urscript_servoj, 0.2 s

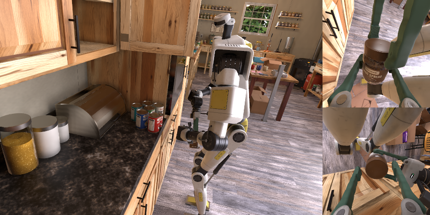R joints 14 28 -50 116 -62 -46 109, 146 -32 787, -13 52 -84, -15 83 54, 99. L joints 15 24 -49 95 -56 -24 -169, 138 -1 728, -26 -68 -68, -96 14 23, 74. Torso joints 540. Camera 160 1369 1590, 18 -90 -41, -97 -23 9
servoj([0.2474, 0.4923, -0.8662, 2.0269, -1.0871, -0.8016, 1.9006]) # right
rq_move(51) # right
servoj([0.2545, 0.4252, -0.8501, 1.6609, -0.9850, -0.4118, -2.9539]) # left
rq_move(103) # left
set_torso([0.540])

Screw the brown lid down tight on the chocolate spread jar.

servoj([0.2470, 0.4921, -0.8658, 2.0268, -1.0876, -0.8020, 1.9036]) # right
servoj([0.2555, 0.4264, -0.8498, 1.6650, -0.9889, -0.4120, -2.9492]) # left
rq_move(128) # left
